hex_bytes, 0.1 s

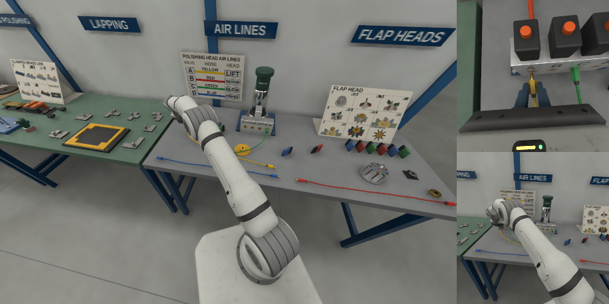R -263 605 805, 9 88 46, 98 0 -19, 16. Base. Head -15 48. Camera 665, 0 74 67, 100 0 0

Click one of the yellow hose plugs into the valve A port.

81980080E800800800FEF800800800800800
